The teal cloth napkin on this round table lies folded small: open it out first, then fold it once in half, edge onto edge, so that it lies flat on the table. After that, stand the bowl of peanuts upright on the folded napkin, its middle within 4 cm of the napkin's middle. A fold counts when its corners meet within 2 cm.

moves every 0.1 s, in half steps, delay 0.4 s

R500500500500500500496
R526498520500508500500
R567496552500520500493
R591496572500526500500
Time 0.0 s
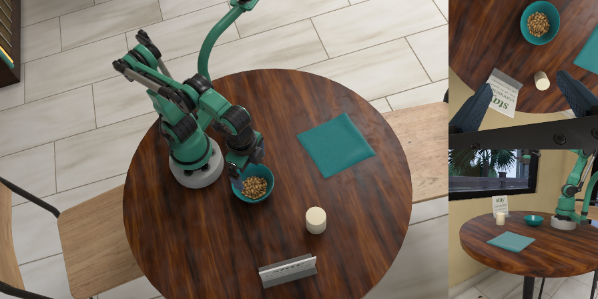C558 R476714366500600500553500585076

R593498576502528500496
R593508574502528500500
R591522570502528498500
R582542565500526498500
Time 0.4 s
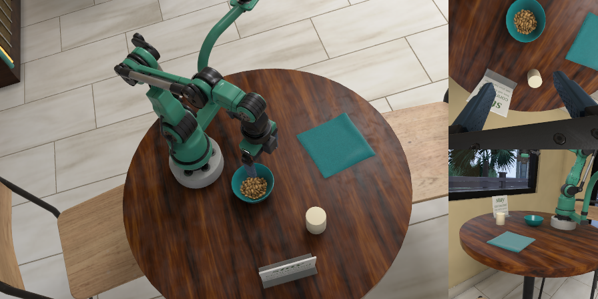C558 R486714373500600499561501579069

R574562557500522500495
R571578556502520500500
R567588554502520498500
R565592552500520498500
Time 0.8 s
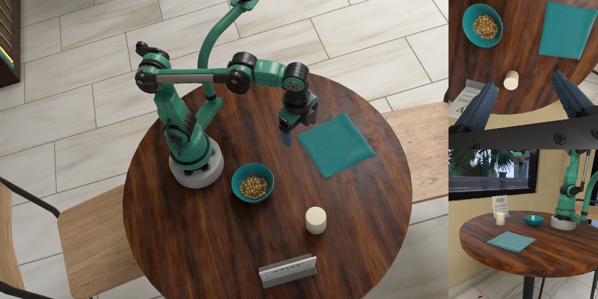C558 R505717389500600500576500565065

R563592548500518500495
R563590548502518500500
R565592550502520500500
R546566536500514500500
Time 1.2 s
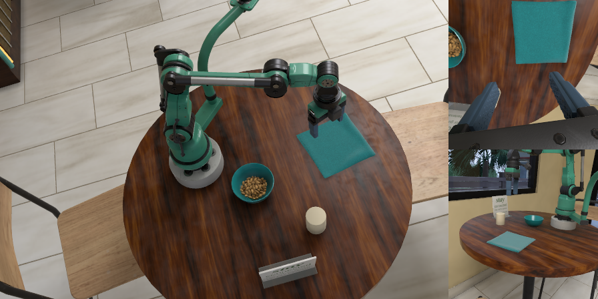C558 R521735401500600500585500552060

R520528516
hold
hold
hold
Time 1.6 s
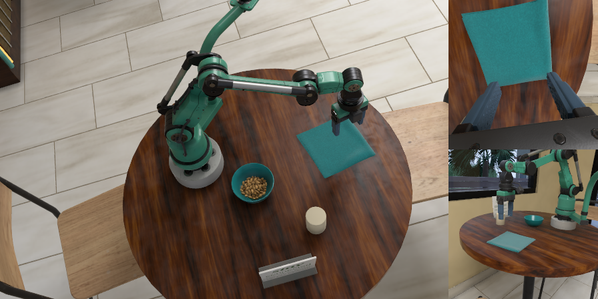C558 R534755412499600500592501539055

hold
R496524498
R492550499
R492558501
R492558501
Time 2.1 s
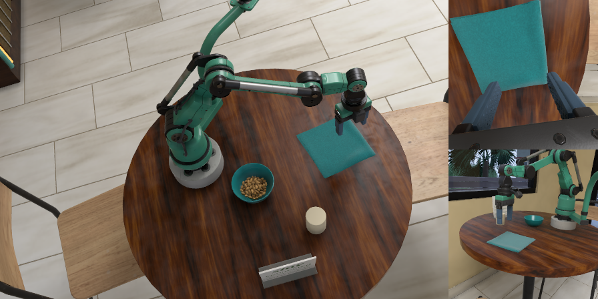C558 R536756413500600500592500539055

R492556501
R492552501
R494540501
R498524500
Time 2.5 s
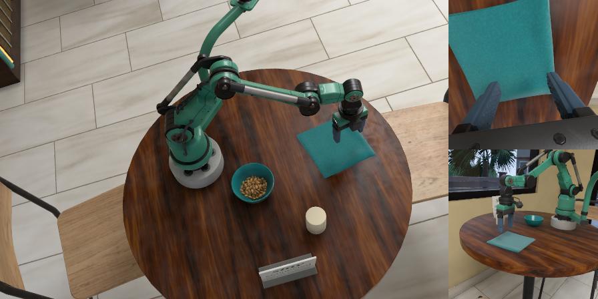C558 R534767413500600500592500539055

R500512500
R500508500
R500506500
hold
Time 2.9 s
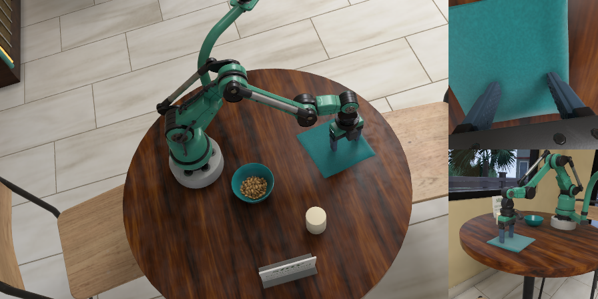C558 R533777413500600500592500539055

hold
R487502491500476500500
R474502482500454500500
R468502479500446500500
R468502479500444500500
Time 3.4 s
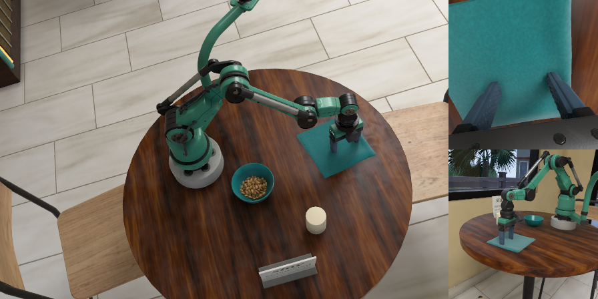C558 R533778413500600500592500539055

R468502477500442500500
R468502479500444500500
R466502479500444500500
R468502479500444500500
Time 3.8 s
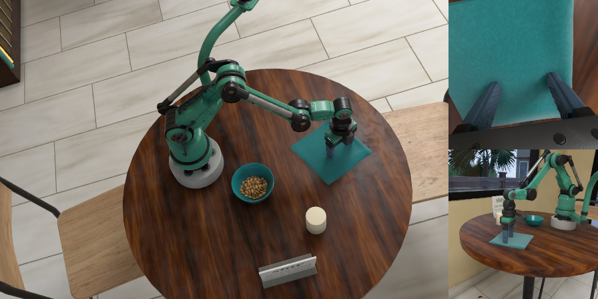C558 R528778410500600500578500562055

R470502479500442500500
R470502479500444500500
R470502481500444500500
R470502481500444500500
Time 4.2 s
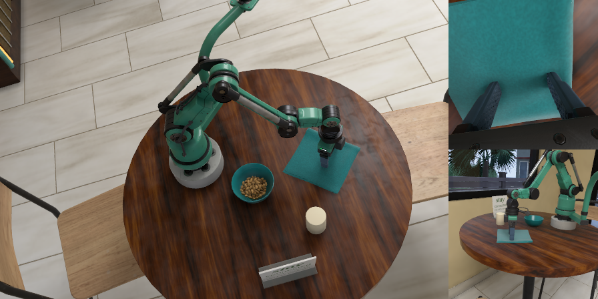C558 R521778405500600500546500589055

R470502481500442500500
R470502481500442500500
R470502481500444500500
R472496481498446502497
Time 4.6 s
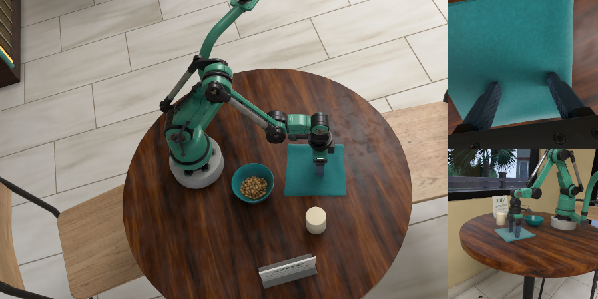C558 R515778401500600500505500600055

R488470483498462502500
R511444487500478500493
R532434481500468500500
R548438473500450500494
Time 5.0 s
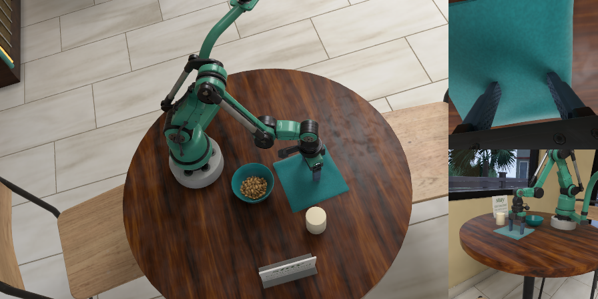C558 R508778396501600500458500591055

R555452467500442500500
R557470465500442500494
R559488466500442498500
R553500469500446498500
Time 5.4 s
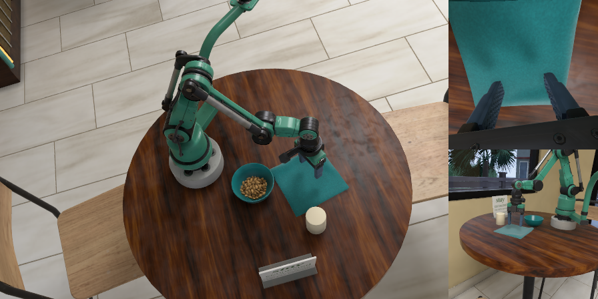C558 R511767392500600500436500577042

R534504481500466500500
R511502493500488500500
hold
hold
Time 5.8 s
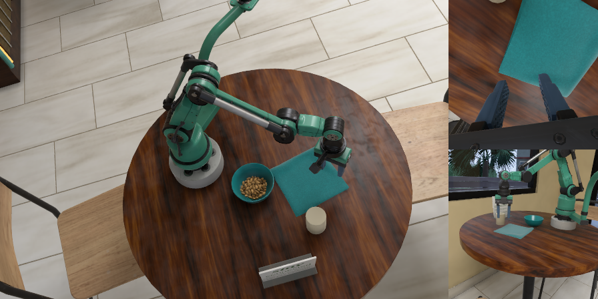C558 R523761386500600500411500546036

R502528500
R504556498500500500497
R506564497
R504560498
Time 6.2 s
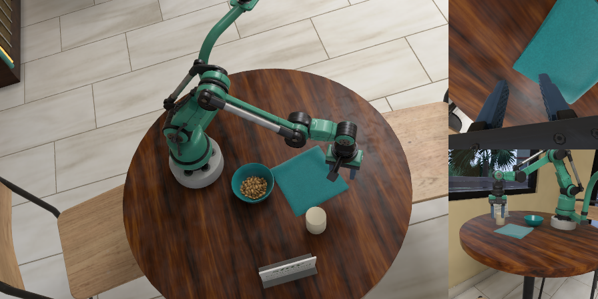C558 R527761383500600500405500532036

R502542498
R500522500
R500514500
R500510500
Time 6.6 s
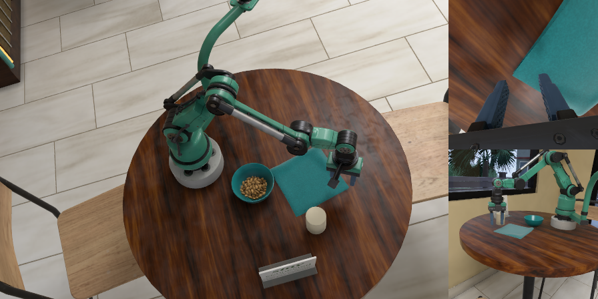C558 R528771383500600500405500532036

hold
hold
hold
R500500500500500500492
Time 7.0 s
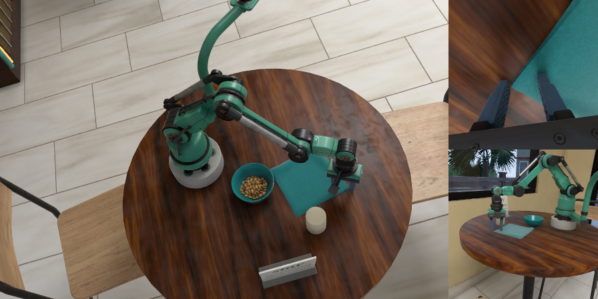C558 R528778382500600500405500532033

R498500500500500500484
R496500502
R494500503500500498476
R492500503
R492500503500500500495
R492500503
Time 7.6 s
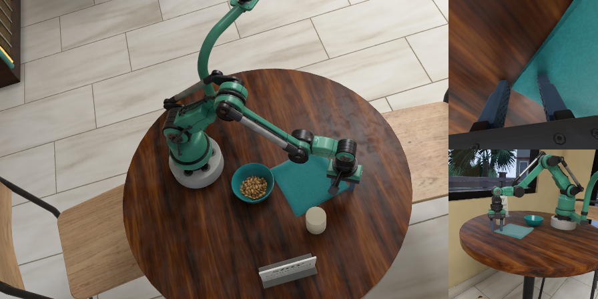C558 R527778383500600500405499532025

R492502503
R494502503
R496500500
R496500500
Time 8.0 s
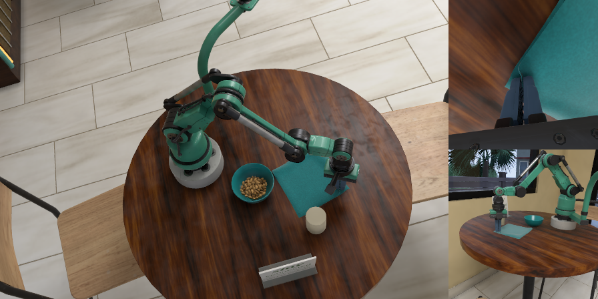C558 R526778383500600500405500532002

R496498502
R494480503
R490462503
R492472501
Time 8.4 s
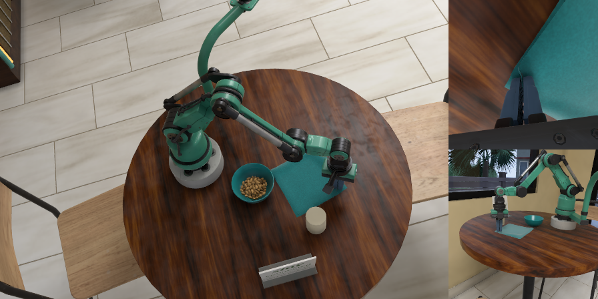C558 R525778383500600500405500532002

R498490500
hold
hold
hold
